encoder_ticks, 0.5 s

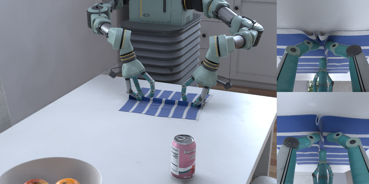R joints 82 -7 -93 47 -104 81 52, 580 143 17, -3 34 -94, -91 38 16, 30, tips 0 -16 146, 14 10 146, -32 18 147. L joints 65 51 -62 73 -121 103 20, 559 351 17, 4 -34 -94, 82 55 -17, 29, tips 0 15 146, 13 -9 146, -31 -18 147. Torso joints 252. Camera 2134 827 657, -86 -39 -34, -41 91 -1
2982,1971,993,2578,866,2967,2635,30,0,-16,146,14,10,146,-32,18,147,2789,2629,1346,2874,671,3217,2281,29,0,15,146,13,-9,146,-31,-18,147,252

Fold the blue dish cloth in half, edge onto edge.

2977,1976,992,2581,867,2967,2635,14,0,-7,146,7,4,146,-24,14,147,2786,2630,1344,2868,673,3217,2274,14,0,7,146,7,-4,146,-24,-14,147,252
